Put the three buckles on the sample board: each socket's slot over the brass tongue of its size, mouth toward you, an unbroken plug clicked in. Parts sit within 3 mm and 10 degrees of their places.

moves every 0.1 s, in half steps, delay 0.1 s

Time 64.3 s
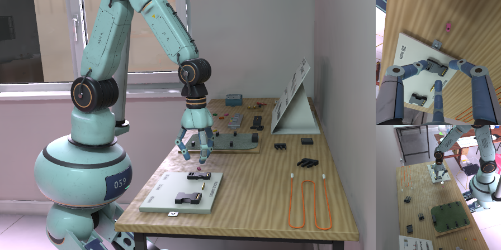C513 R507600580499600500596500472050t500467646i529516646m472516646e457473610

R556490537501520497500
R559492538501520497500
R559492538502520499500
R559494538500518500500
R561496537500516500500
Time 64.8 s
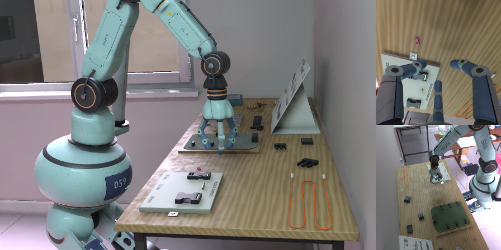C513 R523597591500600500588500453054t500465646i531518646m470517646e464476612

R561496537502514499500
R563496538502514499500
R565498537500512500500
R565498537499510498500
R566498539501508497500
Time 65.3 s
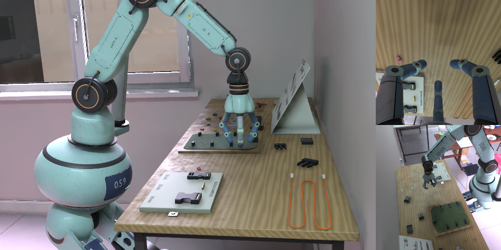C513 R540596601499600500582501442054t500465646i531518646m470517646e474481614

R566498539502508499500
R565502537500506500500
R562502534499504498500
R556500533
R548498525502502499500
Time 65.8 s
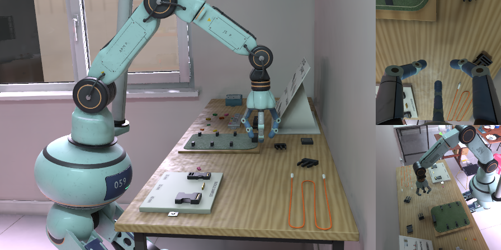C513 R558596611499600499578500437054t500465646i531518646m470517646e485490618

R536498518
R524498513
R512498507
hold
hold
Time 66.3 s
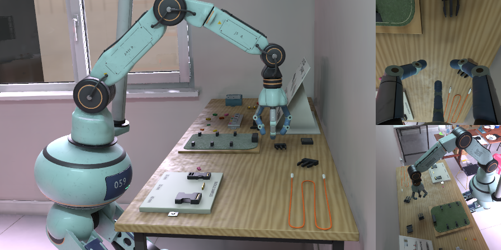C513 R565596615500600500577500437054t500465646i531518646m470517646e488493619

hold
B500502500
B499506500
B498512500
B497519500
B496525499
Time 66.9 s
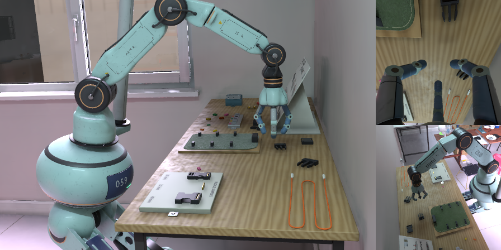C513 R567595620500600500577500437054t500465646i531518646m470517646e490493623

B495529499
B494532500
B494534500
B494534499
B495532499
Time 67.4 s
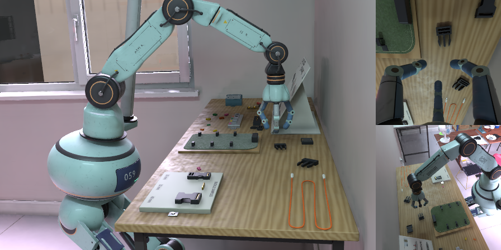C513 R573596637500600500577500437054t500465646i531518646m470517646e495493640

B495529500
B496526500
B497521500
B497516500
B498509500
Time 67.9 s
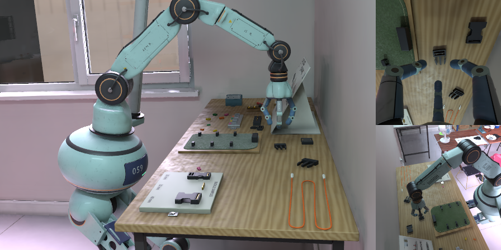C513 R577596650500600500577500437054t500465646i531518646m470517646e500493653

hold
hold
hold
hold
hold
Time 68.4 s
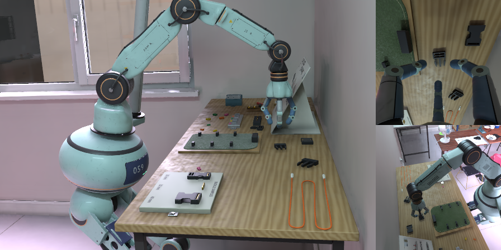C513 R577596650500600500577500437054t500465646i531518646m470517646e500493654

hold
R505502502
R512504505
R521506510
R526506512
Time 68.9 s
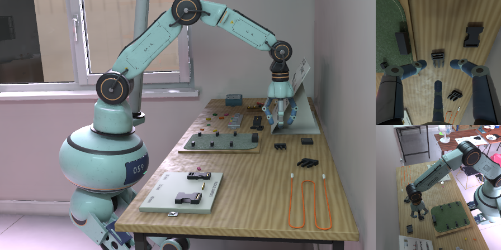C513 R580596651500600500577500437054t500465646i531518646m470517646e502495654

R533506513
R540510514
R542510513
R543510515
R540512514
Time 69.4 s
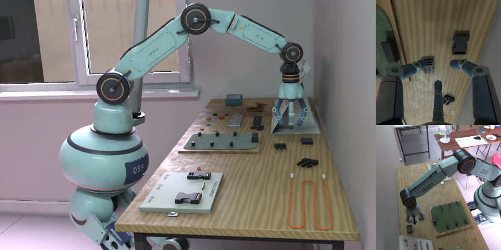C513 R590599655499600500577501437054t500465646i531518646m470517646e510504656

R537516513
R537518511
R535520512
R534522510
R530526507
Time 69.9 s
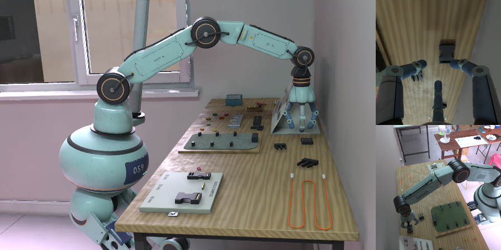C513 R600604658499600500577501437054t500465646i531518646m470517646e517517659

R523532506
R516534505
R508534503499498498500
R504530500
R502522499
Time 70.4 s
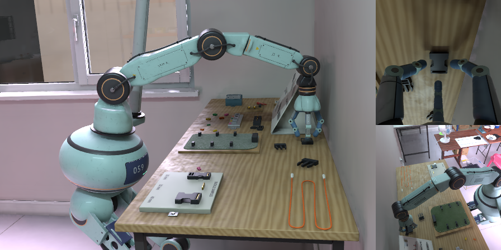C513 R604612659500600500578500437054t500465646i531518646m470517646e521526659

R501518497
R500512500
R500506500
hold
hold
hold
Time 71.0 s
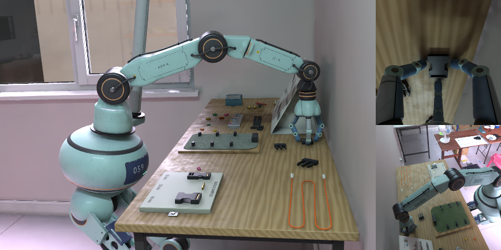C513 R604615659500600500578500437054t500465646i531518646m470517646e521527659

R499502498t500511500i490494500m510495500
R499504498
R499504498t500511500i490494500m510494500
Rt500501500i498499500m501499500
Rt500504499i494497498m506497498
Rt500508497i489494495m511494495
Rt500512496i486492494m514492494
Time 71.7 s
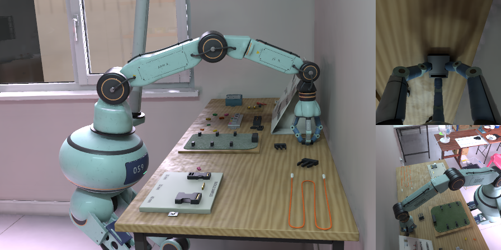C513 R604616658500600500578500437030t500476646i520511646m480511646e521527659

hold
hold
Rt500508497i490495496
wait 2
R500498500
R498494501
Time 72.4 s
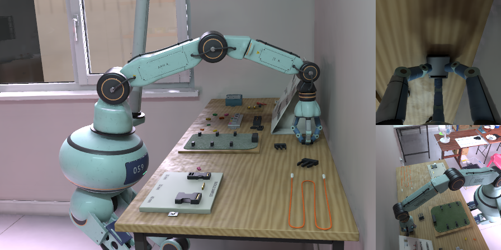C513 R604616658500600500578500437026t500479645i518510645m482511645e521527659

R496492502
R496492500
R496492500i489496495
R496492502
R498492501
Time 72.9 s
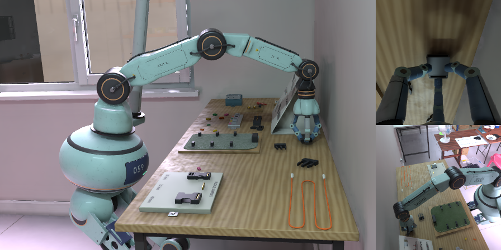C513 R603614659500600500578500437026t500479645i518510645m481511645e520524659

hold
R500498500
R498498501
hold
hold
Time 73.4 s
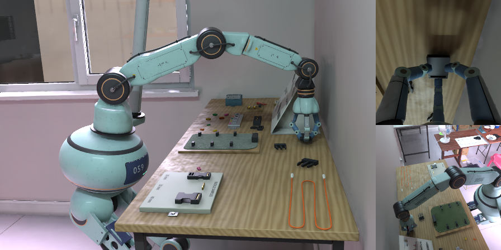C513 R603613659500600500578500437026t500479645i518510645m481511645e520523659

hold
R497490499
R491480495
R481474489
R472472480
R464474467501496502500
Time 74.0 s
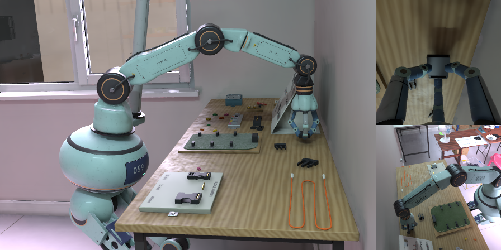C513 R600608657500600500578500437026t500479645i518510645m481511645e517516658

R457478454501492502500
R456484452500486500500i489497496
R456488455500480500500
R456488455501476502500
R455488453499474503500
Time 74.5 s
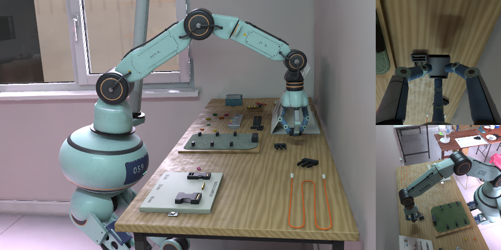C513 R588603645500600500585500448026t500480645i517511645m481511646e508504651

R455488453498474501500
R456490452500474500500t500507497m513493493
R456494452500474500500
R456498452501474502500
R458498451500474500500
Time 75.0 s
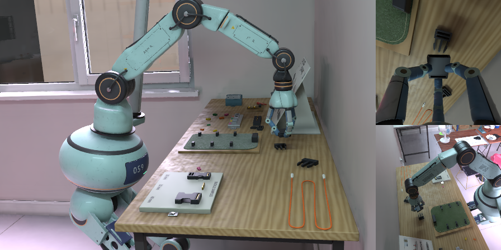C513 R575601632500600500596500471026t500480645i517511645m481511645e500495645

R458498451498474501500
R456496452498472501500
R455494453500472500500
R456496451500474500500
R459500453497474499500
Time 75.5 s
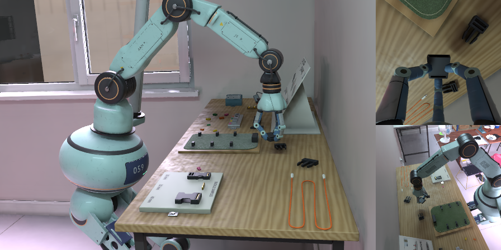C513 R563600618501600500600499497026t500480645i517511645m481511645e493490641

R460502455497474499500
R460500455500474500500
R457500454500474500500
R456500452497474499500
R456500451497474499500
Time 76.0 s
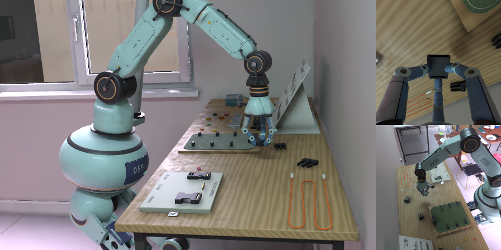C513 R552600605502600500597498523026t500480645i517511645m481511645e487486636

R457500450498474501500
R456500448498474501500
R452502448498474501500
R452500448499476498500
R457500450499476498500
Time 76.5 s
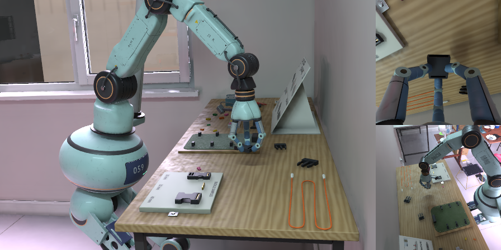C513 R539601591503600499589498546026t500480645i517511645m481511645e481484631

R457500450498476501500
R458502451498478501500
R456504451497478499500
R456504452497478499500
R455504449498480501500
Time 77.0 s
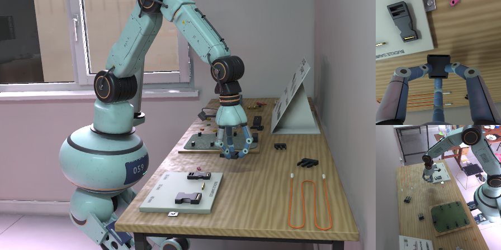C513 R527601577504600499576498565026t500480645i517511645m481511645e477484626

R454506447498482501500
R454508447497484499500t499507497m514494494
R453506450497488499500
R450506449500492500500
R450508449500496500500
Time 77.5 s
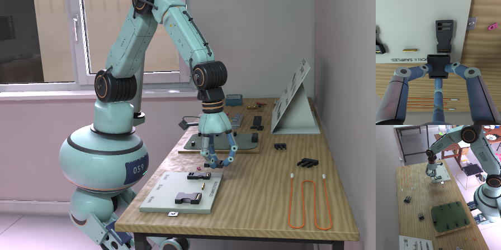C513 R514603563505600498566498575026t500480645i517511645m481511645e473486619

R458514456
R466516463
R476516474
R485514483
R493512490
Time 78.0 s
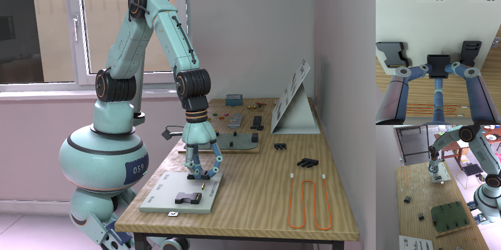C513 R505607553505600498565498576026t500480645i517511645m481512645e471489613

R498510496
R499508498
hold
hold
R500500500
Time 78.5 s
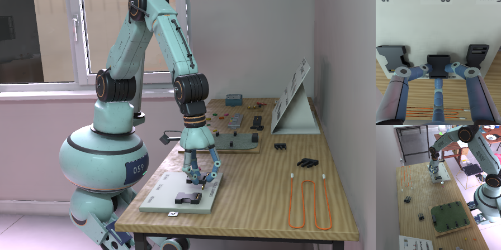C513 R504609552505600498565498576026t500480645i517511645m481512645e471490612

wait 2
R499500498
R496500497t499506498
R496502497
R497504499
R499504498t499506497m514493493
R500506500
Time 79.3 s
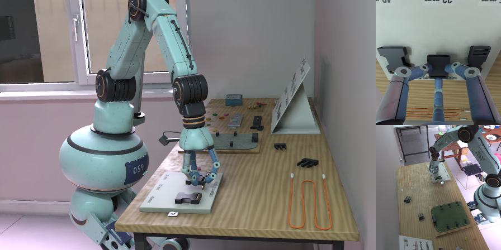C513 R503609551505600498565498576026t500480645i517511645m481511645e471490612

R500506500
R500506500
R500504500
R500504500
R499506498
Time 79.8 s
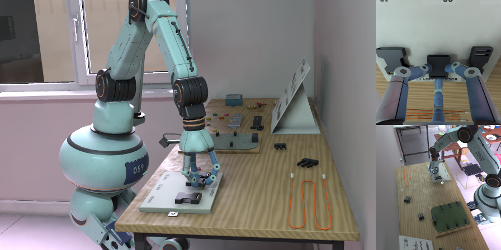C513 R503611551505600498565498576026t500480645i517511645m481511645e472491611

R499508498
hold
R500502500
R501502502
R503502501
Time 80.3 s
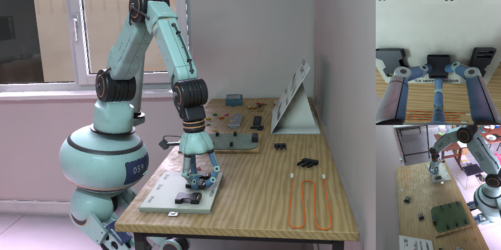C513 R503612551505600498565498576026t500480645i517511645m482511645e472491611

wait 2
Rt499504498i492498497m511494495
Rt500501500i497499499m504498499
R500500500t500499500i501501500m499501500
Rt500497500i503502500m497502500
Rt500495500i504503500m496503500
Rt500481500i516510500m484509500
Rt500481501i516509501m484509501
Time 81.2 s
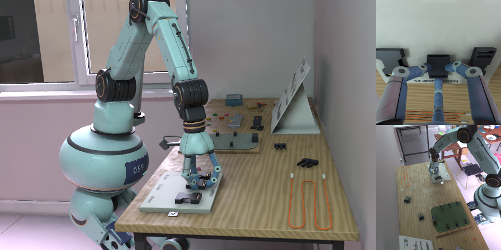C513 R503612551505600498565498576035t500475645i521513646m478513646e472492610

Rt500486501i515508501
Ri511506501
Ri509505500m498501500
Ri508504500
Ri506503501
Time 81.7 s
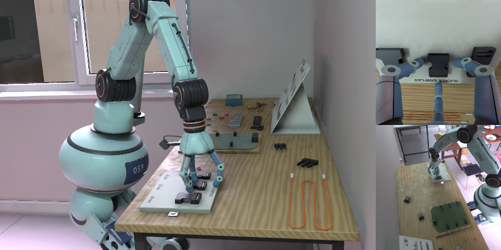C513 R503612551505600498565498576070t500458647i538522646m463522646e472492610

hold
hold
R500498500i502501501
R500492500i501501501
R500486500i499499500
R500482500499498503500i496498500
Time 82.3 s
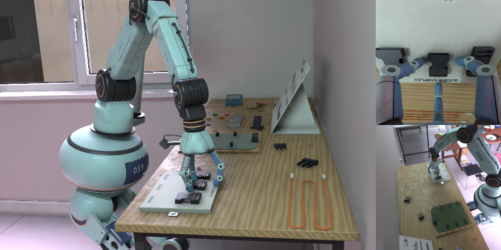C513 R504611551505600498565498576073t500458647i541524647m463522646e472491611

R500478500500498504500
R501474502503500505500
R501478502503500505500i498499500
R503486501502500504500
R502492499
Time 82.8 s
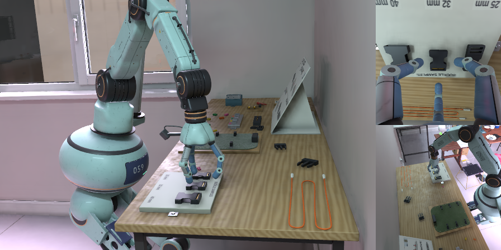C513 R503605551501600499565500576070t500458647i538522647m463522646e471489613

R500496500501500502500
R500500500
hold
hold
hold
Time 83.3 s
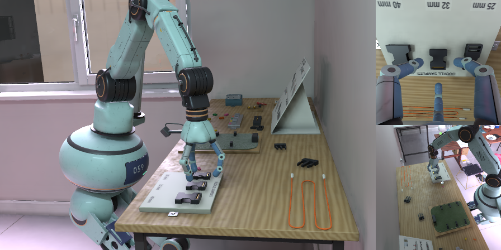C513 R504604551500600500565500576069t500458647i537522647m463522646e472489613

R508498507
R518496514500498500500
R526494521500496500500
R535492525500494500500
R545492532500490500500
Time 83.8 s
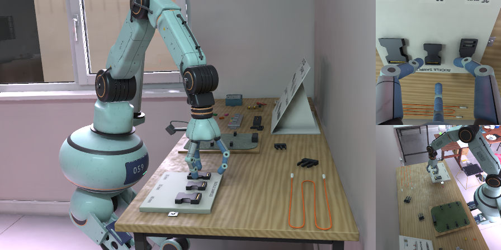C513 R509603556500600500562500578069t500458647i537522647m463522646e473488616

R552492537500486500500
R556494537500482500500
R557496534500482500500
R556496533500482500500
R556496533502482499500
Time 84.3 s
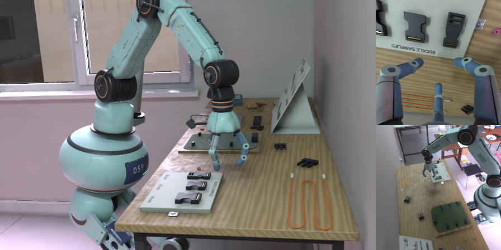C513 R524601565499600499549501587069t500458647i537522647m463522646e479489620

R557498534502480499500
R554500533500480500500
R555502535500478500500
R555502535499478498500
R554500533499478498500
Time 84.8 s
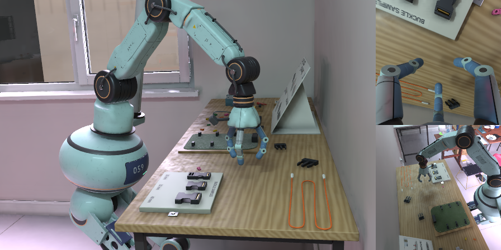C513 R540601575499600499531501595069t500458647i537522647m463522646e485491624

R556500533502478499500
R557502534502478499500
R557502534500476500500
R556502533500476500500
R556502533500476500500
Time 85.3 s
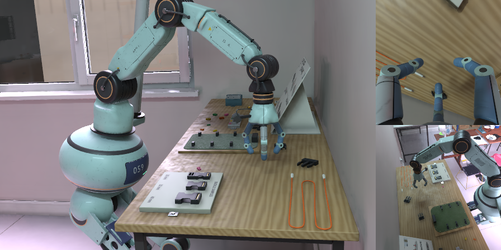C513 R556602584499600500509501600069t500458647i537522647m463522646e493496626

R555502531501476497500
R555502531501476497500
R557504530500476500500
R558506532500476500500
R558506532499478498500
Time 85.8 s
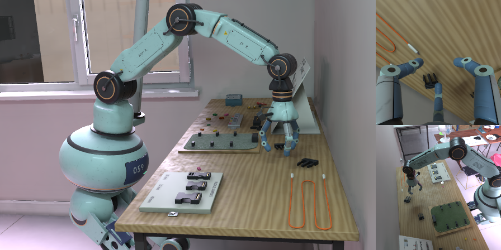C513 R571602593499600500485500599069t500458647i537522647m463522646e501504629

R559506533499478498500
R561510533502482499500
R562516530502486499500
R563522529
R561528528
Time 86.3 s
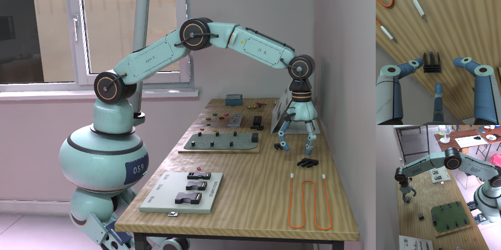C513 R588606602500600500471500596069t500458647i537522647m463522646e511518632

R545534518
R530536512
R515532504
R504526500
R499518498
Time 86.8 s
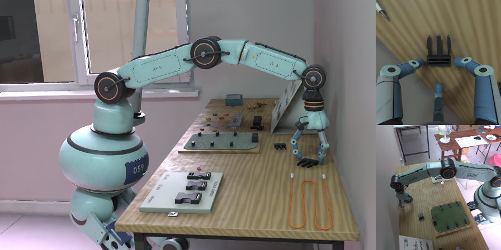C513 R596615605500600500471500596069t500458647i537522647m463522646e517530633

R497510499
R497506499
hold
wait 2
R497502499500498500500t500511500i491495500m509494500
R494502496t500504499i496497499m504497499
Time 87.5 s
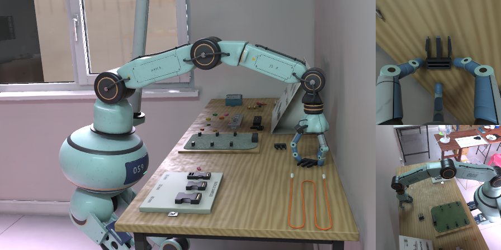C513 R595616605500600500471500596068t500458647i536521647m463522646e516530633

Rt500508498i489493498m511494498
Rt500513496i483489494m516491495
Rt500515497i483490495m516491495
Ri486490495m512493496
Rt500514496i489486495
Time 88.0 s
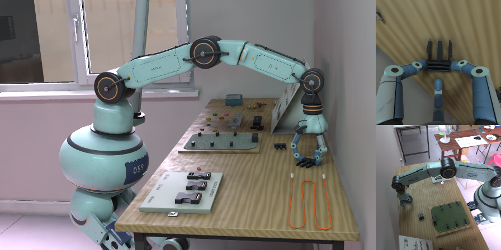C513 R594616604500600500470500595042t500467646i525521645m482511642e516529633

Rt500513496i491483496m502498500
hold
hold
R500498500t500511497i493483496m499501501
R498496501t500510497i494484496m498502501
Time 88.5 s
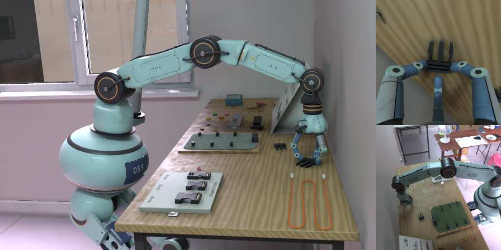C513 R594616604500600500470500595039t500467646i525521646m485508641e516529633

R496494502t500509497i495484496m497502501
R496492502t500509498i495486497m496502502
R496490502t500510497i493486496m498501501
R496490500t500513496i488485494m502499499
R498492501t500514496i487485494m504498498
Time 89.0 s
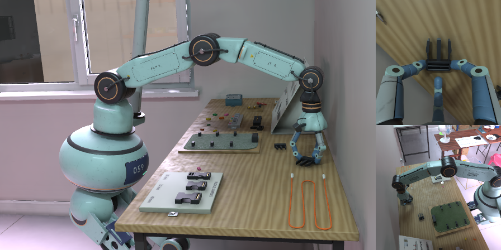C513 R594614605500600500470500595044t500466646i529518646m482510643e515526633

R498494501
hold
R499498498
Rt500512496i489485494m499500500
Ri490485495m498501501
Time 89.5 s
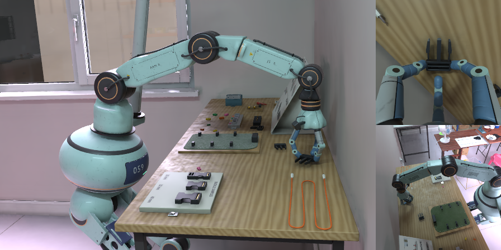C513 R593613604500600500470500595040t500466646i528518646m485508641e515525633

Rt500511497
hold
R498498501t500512497i489484495m501500500
R494492501500510500500m501500500
R489486501500520500500
R480480501500528500500i490485495m499500500
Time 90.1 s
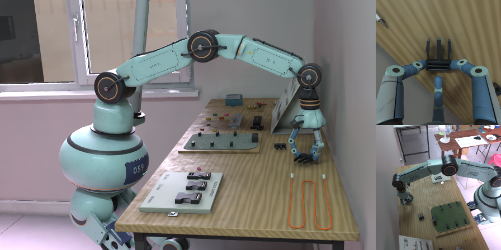C513 R592611605500600500477500597041t500466647i529518646m485509642e514523633

R472476498500534500500t500511496i491486495m498501500
R462474494500538500500t500510497i492486496m498501501
R451474491500538500500m498501501
R448478490500538500500t500513496i489485495m501499500
R447484488501538502500t500514496i488484494m503498499
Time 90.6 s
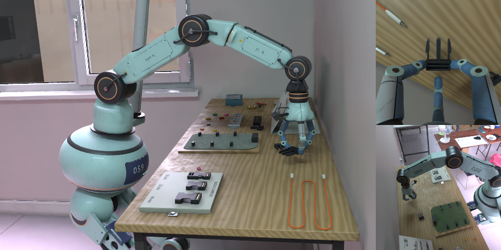C513 R581605603501600500513500599043t500466646i529517647m483510643e506508633

R448488485499536503500
R449488483499536503500m502499499
R448488481500538500500t499512496i489485494m500500499
R446490480500538500500t499511497i490486495m498501501
R447492479501536502500i491486495m497502501
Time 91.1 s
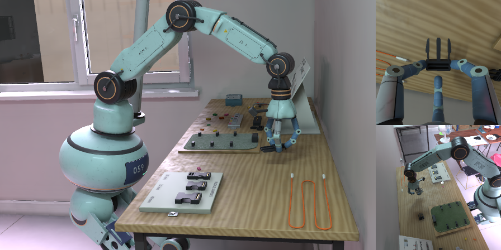C513 R566602598501600499547500588041t500466646i529517646m485509641e497497632

R449494478501536502500
R450496480501536502500m499500500
R448496481500538500500t499513496i489485494m502499499
R451498477500538500500t499514496i487484494
R452498475501536502500m503499499
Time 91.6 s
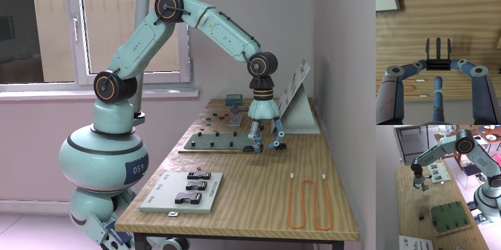C513 R552601592500600500575500566042t500466646i529517646m484509642e490491631

R453498472501536502500
R450498476500538500500
R448496476498538501500t499513496i489484494m499500500
R447496475499538503500t499512497i489485495m498501501
R448498476501536502500
